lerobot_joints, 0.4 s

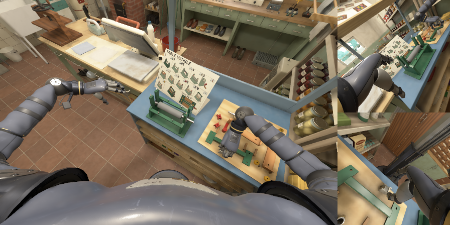R joints 15 49 -38 100 76 -106 -127, 309 -298 88, 0 -1 -100, -95 33 0, 40, tips 15 20 124, 24 74 125, 6 75 125, -10 40 66, -22 39 60. L joints 15 62 -20 91 122 -59 -74, 499 308 251, 18 -40 -90, -38 82 -44, 96, tips 15 12 123, 21 -106 124, 4 -106 125, -13 -107 122, -28 -104 102. Torso joints 910. Base. Camera 118 4 747, 52 3 -85, 6 -100 0
{"right_j1.pos": 15.0, "right_j2.pos": 48.7, "right_j3.pos": -37.6, "right_j4.pos": 99.7, "right_j5.pos": 76.3, "right_j6.pos": -106.0, "right_j7.pos": -126.8, "right_grip.pos": 41, "right_thumb_x.pos": 15.0, "right_thumb_y.pos": 19.5, "right_thumb_z.pos": 124.4, "right_index_x.pos": 23.5, "right_index_y.pos": 73.8, "right_index_z.pos": 125.4, "right_middle_x.pos": 6.5, "right_middle_y.pos": 74.6, "right_middle_z.pos": 125.0, "right_ring_x.pos": -9.8, "right_ring_y.pos": 40.4, "right_ring_z.pos": 66.4, "right_little_x.pos": -21.6, "right_little_y.pos": 39.1, "right_little_z.pos": 60.0, "left_j1.pos": 15.2, "left_j2.pos": 62.0, "left_j3.pos": -19.7, "left_j4.pos": 90.8, "left_j5.pos": 122.4, "left_j6.pos": -58.8, "left_j7.pos": -74.4, "left_grip.pos": 100, "left_thumb_x.pos": 15.0, "left_thumb_y.pos": 12.0, "left_thumb_z.pos": 123.1, "left_index_x.pos": 21.1, "left_index_y.pos": -105.7, "left_index_z.pos": 124.2, "left_middle_x.pos": 4.0, "left_middle_y.pos": -106.2, "left_middle_z.pos": 125.3, "left_ring_x.pos": -12.5, "left_ring_y.pos": -106.9, "left_ring_z.pos": 121.5, "left_little_x.pos": -28.1, "left_little_y.pos": -104.4, "left_little_z.pos": 102.2, "t1.pos": 910.4, "forward.pos": 0.0, "left.pos": 0.0, "turn_left.pos": 0.0}

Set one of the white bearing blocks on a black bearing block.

{"right_j1.pos": 17.0, "right_j2.pos": 49.0, "right_j3.pos": -41.6, "right_j4.pos": 96.4, "right_j5.pos": 77.4, "right_j6.pos": -102.8, "right_j7.pos": -128.2, "right_grip.pos": 41, "right_thumb_x.pos": 15.1, "right_thumb_y.pos": 19.5, "right_thumb_z.pos": 124.3, "right_index_x.pos": 23.5, "right_index_y.pos": 73.3, "right_index_z.pos": 125.4, "right_middle_x.pos": 6.5, "right_middle_y.pos": 73.8, "right_middle_z.pos": 125.2, "right_ring_x.pos": -9.8, "right_ring_y.pos": 40.4, "right_ring_z.pos": 66.5, "right_little_x.pos": -21.4, "right_little_y.pos": 39.1, "right_little_z.pos": 60.1, "left_j1.pos": 15.3, "left_j2.pos": 62.0, "left_j3.pos": -19.8, "left_j4.pos": 90.8, "left_j5.pos": 122.3, "left_j6.pos": -58.8, "left_j7.pos": -74.4, "left_grip.pos": 100, "left_thumb_x.pos": 15.0, "left_thumb_y.pos": 12.0, "left_thumb_z.pos": 123.1, "left_index_x.pos": 21.1, "left_index_y.pos": -105.6, "left_index_z.pos": 124.2, "left_middle_x.pos": 4.0, "left_middle_y.pos": -106.2, "left_middle_z.pos": 125.3, "left_ring_x.pos": -12.6, "left_ring_y.pos": -106.9, "left_ring_z.pos": 121.5, "left_little_x.pos": -28.2, "left_little_y.pos": -104.3, "left_little_z.pos": 102.2, "t1.pos": 910.5, "forward.pos": 0.0, "left.pos": -0.1, "turn_left.pos": 0.0}
